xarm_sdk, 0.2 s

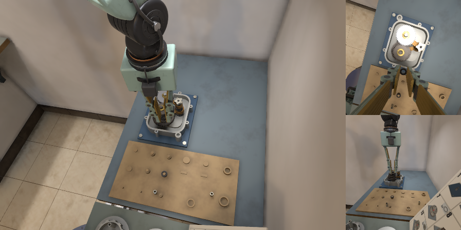R 559 -339 143, -1 -1 -100, 17 -99 1, 19. Camera 213 -510 733, 50 20 -84, 23 -97 -10
arm.set_servo_cartesian([558.9, -338.7, 142.8, 179.7, 0.7, 9.8])
arm.set_gripper_position(90)

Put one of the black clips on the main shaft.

arm.set_servo_cartesian([601.2, -328.4, 145.0, 180.1, 0.0, 9.9])
arm.set_gripper_position(68)
